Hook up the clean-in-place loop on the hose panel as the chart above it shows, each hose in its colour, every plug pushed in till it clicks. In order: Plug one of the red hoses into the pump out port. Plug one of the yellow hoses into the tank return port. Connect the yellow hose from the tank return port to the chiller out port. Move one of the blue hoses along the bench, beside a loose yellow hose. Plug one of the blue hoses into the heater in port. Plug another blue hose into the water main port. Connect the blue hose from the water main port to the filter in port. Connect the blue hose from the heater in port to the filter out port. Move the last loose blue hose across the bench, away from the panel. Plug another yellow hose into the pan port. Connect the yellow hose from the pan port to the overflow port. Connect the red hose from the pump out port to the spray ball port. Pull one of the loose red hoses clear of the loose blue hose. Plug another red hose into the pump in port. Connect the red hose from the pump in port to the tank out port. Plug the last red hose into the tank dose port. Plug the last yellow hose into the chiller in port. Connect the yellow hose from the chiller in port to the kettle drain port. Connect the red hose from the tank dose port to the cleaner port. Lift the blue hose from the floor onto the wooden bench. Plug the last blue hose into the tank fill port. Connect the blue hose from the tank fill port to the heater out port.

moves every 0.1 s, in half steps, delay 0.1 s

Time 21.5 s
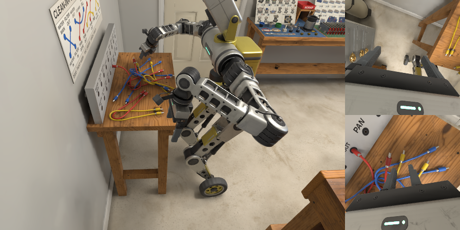C544 R460676570457584532561500579032e525641609 L505647385481598497486500599110e578618360

R480546514504502502500
R474560519504504505500
R474562519504504505500e503512497
R475562520504504505500
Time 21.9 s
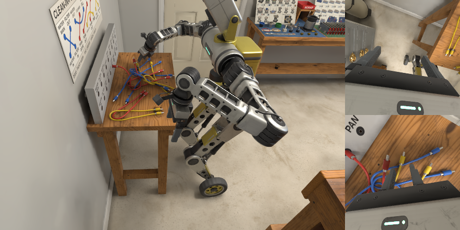C544 R455686573456583535563500578038e525645608 L505647385481598497486500599110e578618360

R475556520504504505500
R480548519
R483534514
R491518508
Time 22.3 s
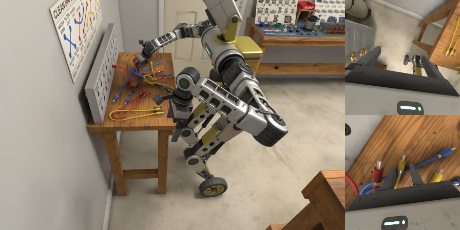C544 R450698577456581538564499576038e525648607 L505647385481598497486500599110e578618360

R497506503
hold
hold
R496500501498500501462
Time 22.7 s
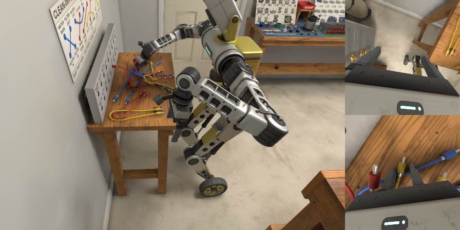C544 R450699577455581538564499577038e525648607 L505647385481598497486500599110e578618360

R493500504
R493500501
hold
hold
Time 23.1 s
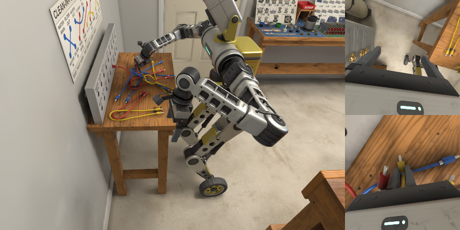C544 R448699578455581538564500576016e525648606 L505647385481598497486500599110e578618360

hold
hold
hold
hold
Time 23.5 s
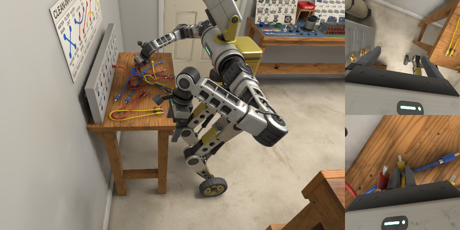C544 R448699578455581538564500576016e525648606 L505647385481598497486500599110e578618360

hold
R506472492
R514448486
R507442489500496500500
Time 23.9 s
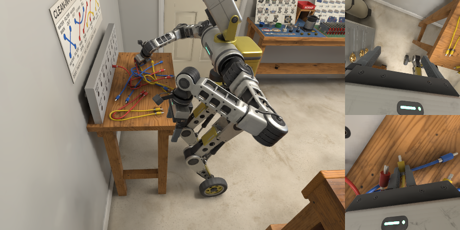C544 R450693576455581538564500577016e525647607 L505647385481598497486500599110e578618360

R496452501499490498500
R468468518495472494500
R445484534493454488500
R433494545493446488500
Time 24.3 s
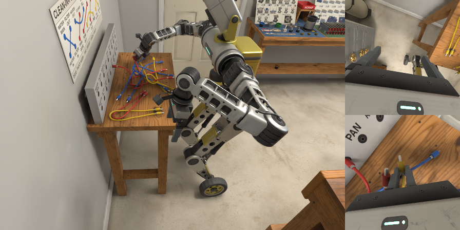C544 R444686579453584526548500588016e526641610 L505647385481598497486500599110e578618360

R430496550494442487500
R429498553496440485500
R428498551497444487500
R438504541500456490500
